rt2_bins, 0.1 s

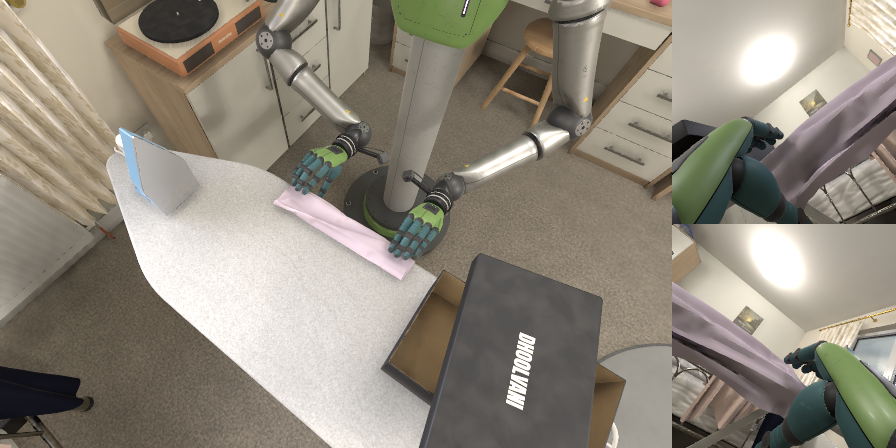R 533 -87 854, 88 -10 -47, 47 -5 88, 96, tips 15 -12 123, 21 104 125, 4 107 125, -13 107 122, -27 101 104. L 565 163 851, 89 -9 -45, -45 4 -89, 96, tips 15 12 123, 21 -105 124, 4 -106 125, -13 -106 121, -28 -103 103. Camera 900 217 1588, -39 -25 -89, -51 86 -2

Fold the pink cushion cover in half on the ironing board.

0 128 128 127 128 128 128 0 128 128 128 128 128 128 128 128 128 128 128 128 128 128 128 128 128 128 128 128 128 0 128 128 128 128 128 128 128 128 128 128 128 128 128 128 128
